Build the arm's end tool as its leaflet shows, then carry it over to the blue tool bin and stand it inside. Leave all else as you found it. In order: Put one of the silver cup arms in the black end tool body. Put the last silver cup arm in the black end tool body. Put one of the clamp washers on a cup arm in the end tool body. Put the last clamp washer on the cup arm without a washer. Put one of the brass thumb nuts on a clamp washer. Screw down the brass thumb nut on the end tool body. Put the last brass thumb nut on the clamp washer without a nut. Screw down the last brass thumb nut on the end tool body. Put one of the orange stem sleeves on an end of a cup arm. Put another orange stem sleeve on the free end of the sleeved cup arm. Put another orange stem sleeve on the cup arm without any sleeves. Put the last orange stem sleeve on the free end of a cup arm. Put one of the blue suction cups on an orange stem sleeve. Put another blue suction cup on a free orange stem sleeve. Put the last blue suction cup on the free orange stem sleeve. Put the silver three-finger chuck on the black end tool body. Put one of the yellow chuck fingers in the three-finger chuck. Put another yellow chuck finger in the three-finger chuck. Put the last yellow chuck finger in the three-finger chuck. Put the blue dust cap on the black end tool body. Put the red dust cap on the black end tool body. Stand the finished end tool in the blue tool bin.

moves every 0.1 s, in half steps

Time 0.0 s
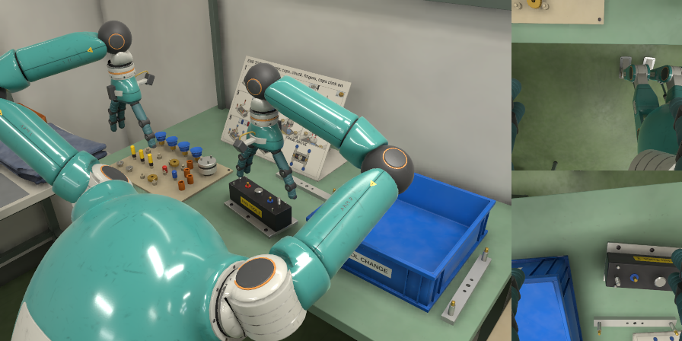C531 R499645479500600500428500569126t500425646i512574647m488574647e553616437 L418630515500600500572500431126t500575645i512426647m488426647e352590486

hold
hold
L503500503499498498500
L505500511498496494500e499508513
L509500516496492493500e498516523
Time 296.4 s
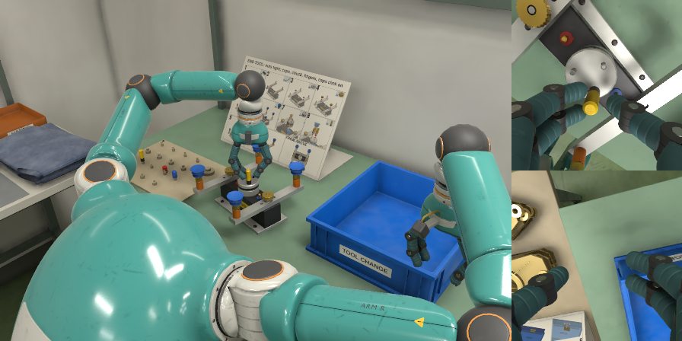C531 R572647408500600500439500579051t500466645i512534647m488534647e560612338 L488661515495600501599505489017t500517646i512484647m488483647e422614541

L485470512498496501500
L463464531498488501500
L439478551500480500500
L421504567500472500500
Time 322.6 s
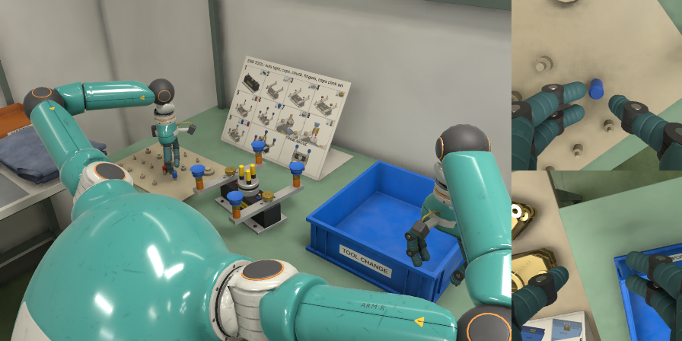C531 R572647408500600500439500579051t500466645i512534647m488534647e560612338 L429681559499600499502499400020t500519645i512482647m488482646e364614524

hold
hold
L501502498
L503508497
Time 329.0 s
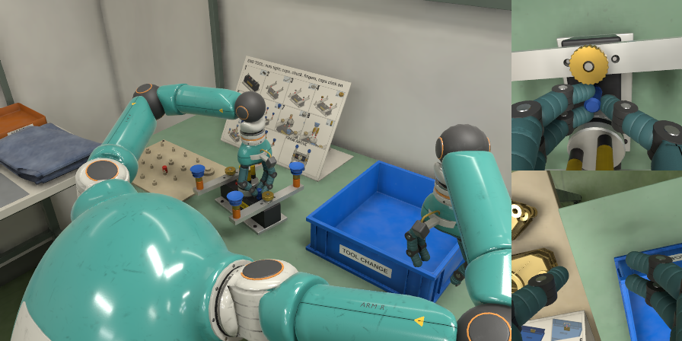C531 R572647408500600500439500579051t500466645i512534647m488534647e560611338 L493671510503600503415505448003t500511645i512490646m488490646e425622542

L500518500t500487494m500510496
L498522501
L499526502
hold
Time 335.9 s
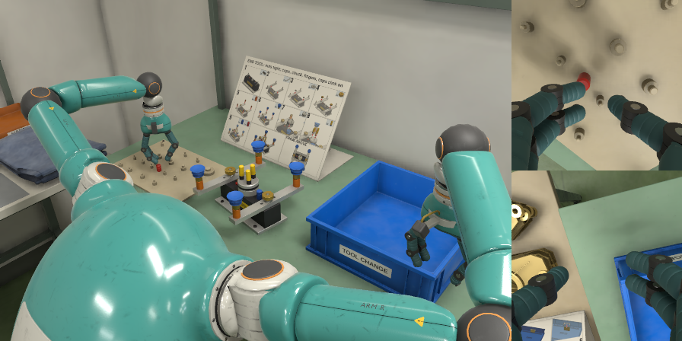C531 R572647408500600500439500579051t500466645i512534647m488534647e560612338 L418680572500600500599500512019t500519645i512482646m488482647e363614523

L487496506500440500500
L489498505500444500500
L493502504500456500500
L497506503500468500500
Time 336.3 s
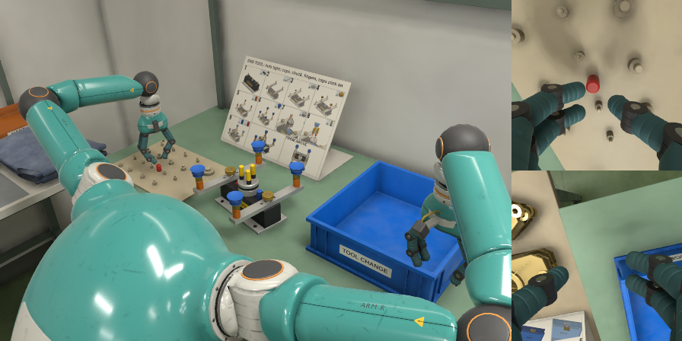C531 R572647408500600500439500579051t500466645i512534647m488534647e560612338 L416679573500600500589500545019t500519645i512482646m488482647e362613522

L500510500500484500500
L500510500500496500500
L500506500
hold
hold
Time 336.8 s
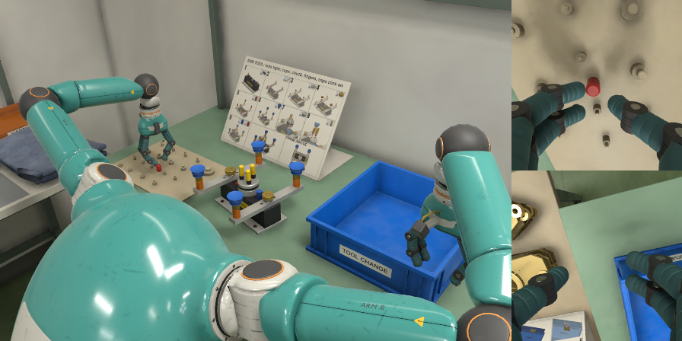C531 R572647408500600500439500579051t500466645i512534647m488534647e560612338 L416681573500600500586500552019t500519645i512482646m488482647e362613522

L498508501501500502500
L496514501
L498522501
L500524500
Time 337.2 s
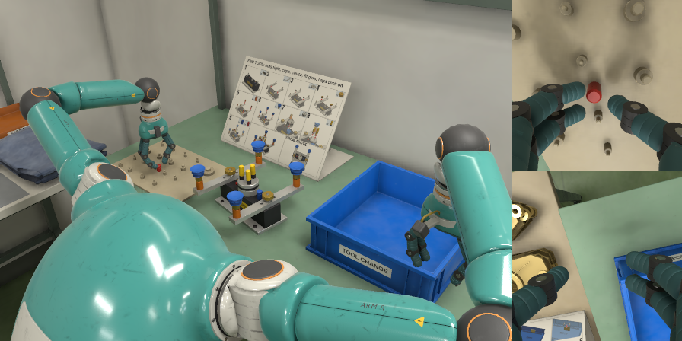C531 R572647408500600500439500579051t500466645i512534647m488534647e560612338 L416685573500600500586500552019t500519645i512482646m488482647e362614523

L500518500
L498510501
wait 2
L500500500
hold
Lt500497500i500504500m500504500
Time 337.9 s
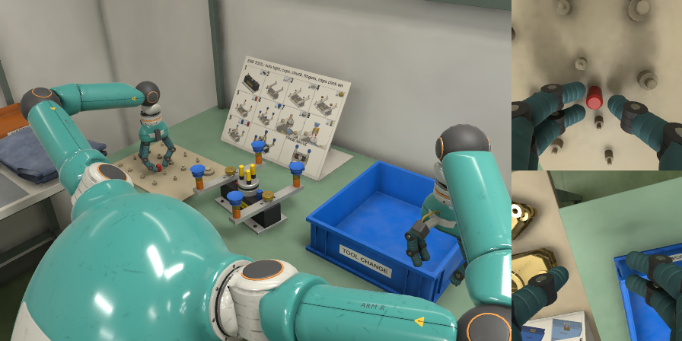C531 R572647408500600500439500579051t500466645i512534647m488534647e560612338 L415687573500600500586500552019t500519645i512482646m488482647e363614523

Lt500496500i500505500m500505500
Lt500496500i500505500m500505500
Lt500496500i500505500m500505500
Lt500496500i500505500m500505500
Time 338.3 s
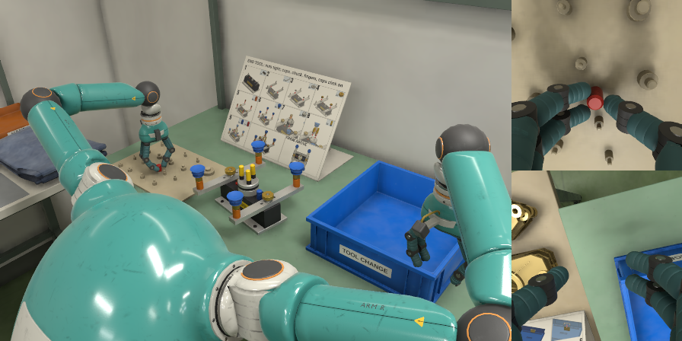C531 R572647408500600500439500579051t500466645i512534647m488534647e560612338 L415687573500600500586500552011t500515645i512487647m488487647e363614523

Lt500498500i500505500m500505500
Lt500501500i500500499m500505500
Lt500499500i500502499m500501500
Lt500495498i500504498m500502498
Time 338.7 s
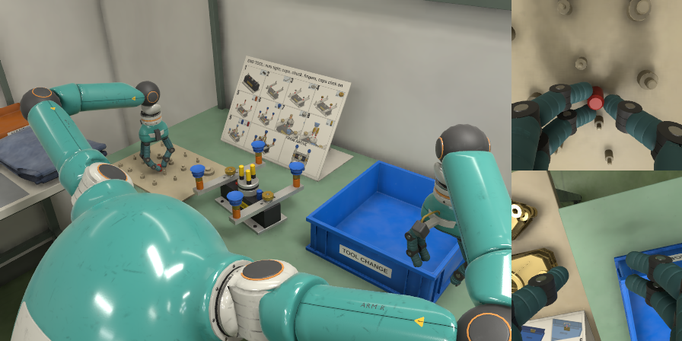C531 R572647408500600500439500579051t500466645i512534647m488534647e560612338 L415687573500600500586500552007t500514646i512488647m488493647e363614523

Lt500494498i500505499m500502498
Li500504499
Lt500496499m500501500
Lt500497499i500505498
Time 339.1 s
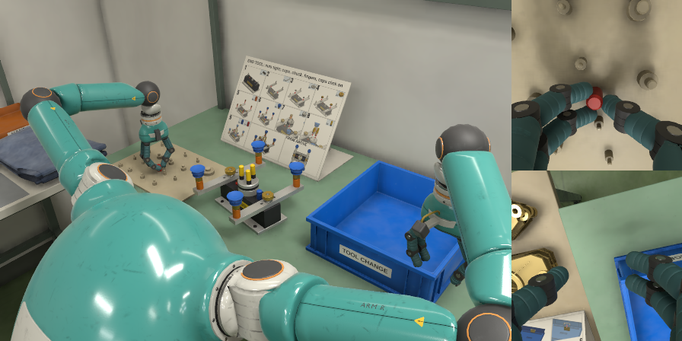C531 R572647408500600500439500579051t500466645i512534647m488534647e560612338 L416687573500600500586500552005t500512645i512488647m488493646e363614523

L500496500
L500490500
L500476500
L505464497
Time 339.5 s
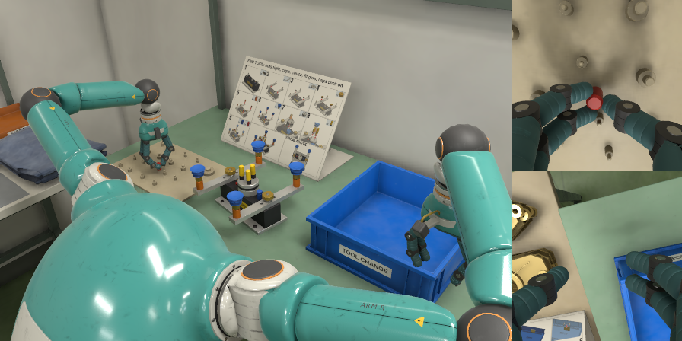C531 R572647408500600500439500579051t500466645i512534647m488534647e560612338 L416684573500600500586500552005t500513645i512488647m488493646e362613522

L529458478
L559458457498500501500
L582462443499500502500
L597464437499500502500
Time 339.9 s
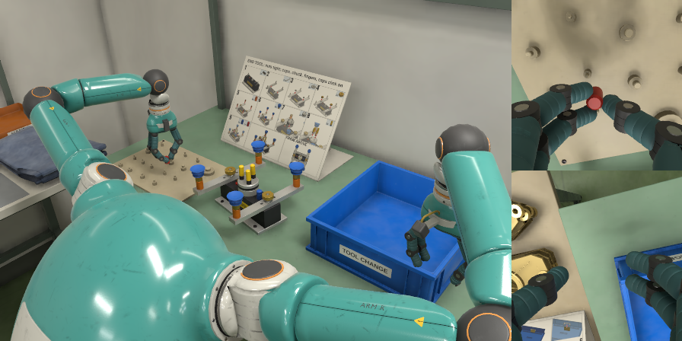C531 R572647408501600500439500579051t500466645i512534647m488534647e560612338 L424676567499600500585501552005t500513645i512488647m488493646e365614525

L604462431
L605460428498500501500
L602460425497500503500t500496498e576514546
L600462424t500495498i500505498e588508543
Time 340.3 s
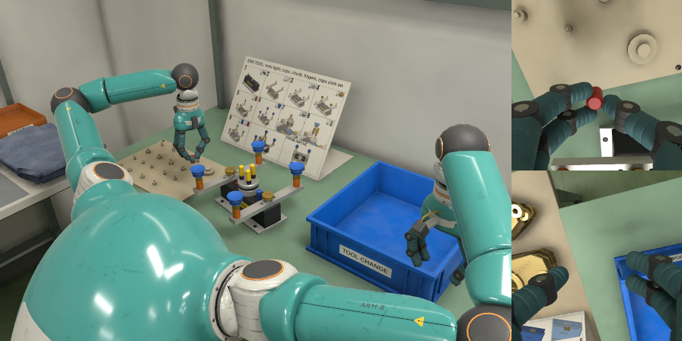C531 R572647408501600500439501579051t500466645i512534647m488534647e560612338 L449667550497600499585503552005t500513645i512488647m488493646e378618535

L601462427t500496499m500501500
L604468431498500501500
L600474434
L589486439499500502500
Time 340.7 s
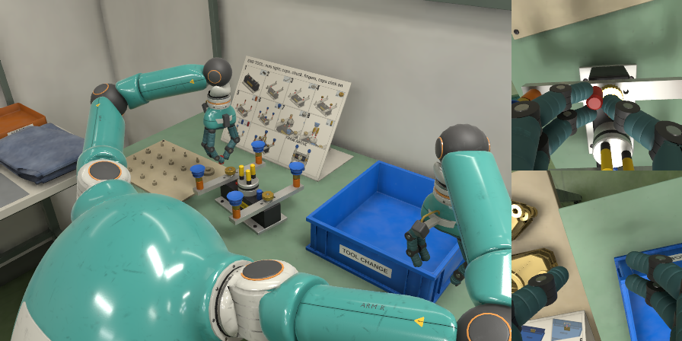C531 R572647408501600500439501579051t500466645i512534647m488534647e560612338 L471659534496600498585504552005t500513646i512488647m488493646e401620542

L556514460
L523540484
L504536499
L501520502
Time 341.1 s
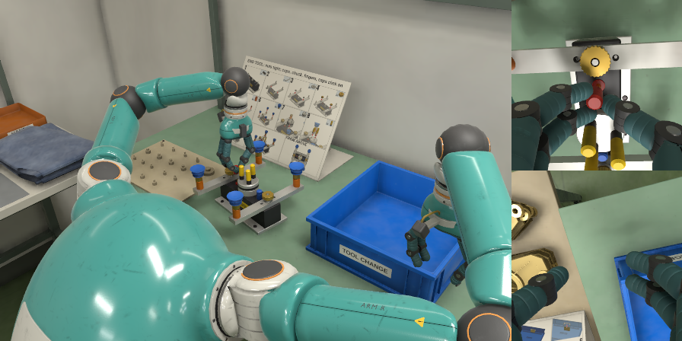C531 R572647408501600500439501579051t500466645i512534647m488534647e560612338 L479665529495600498585505552005t500513646i512488647m488493646e410623543

L502508501
hold
hold
hold
L501504498
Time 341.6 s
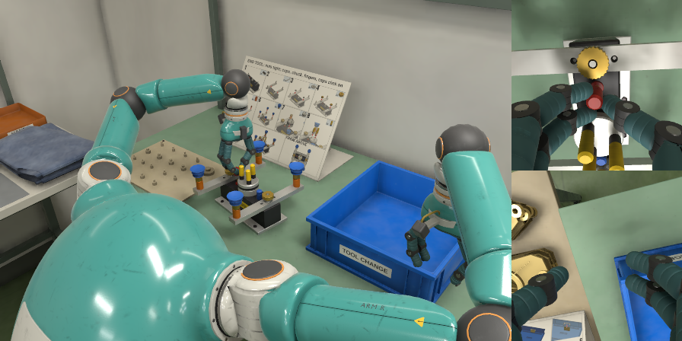C531 R572647408500600500439500579051t500466645i512534647m488534647e560612338 L479666529495600498585505552005t500513646i512488647m488493646e410623543

L503508495499500498500
L503512495
L501516498
L502518499
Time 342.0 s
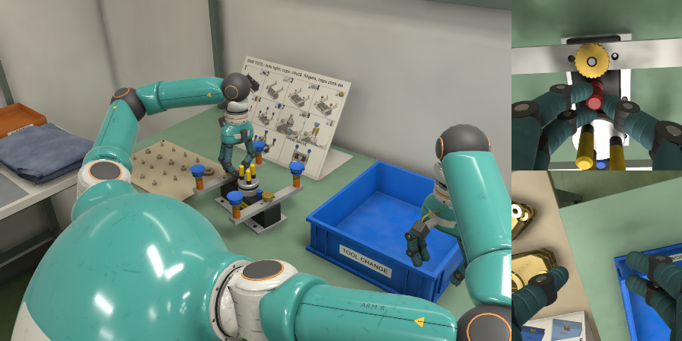C531 R572647408500600500439500579051t500466645i512534647m488534647e560612338 L480668528496600498585504552005t500513646i512488647m488493646e410624543

L502516499t500496498m500499500
L502510499
hold
Lm500501500
